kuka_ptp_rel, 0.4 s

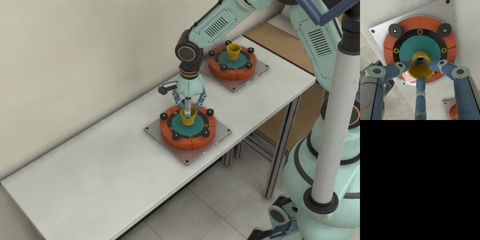R joints -19 20 115 -5 38 80, 399 138 952, 0 -1 -100, 54 -84 1, 37, tips 0 -27 147, 22 14 147, -21 14 147. Torso joints 287. Base. Camera -186 945 1932, 42 -55 -72, -79 -61 1

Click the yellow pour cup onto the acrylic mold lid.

PTP_REL {A1 -0.04, A2 -1.36, A3 -0.07, A4 0.10, A5 1.40, A6 -0.09}
GRIP(52.7)
SET_index({index_x -8.7, index_y -5.4, index_z -2.2})
SET_middle({middle_x -1.6, middle_y -0.4, middle_z -1.2})
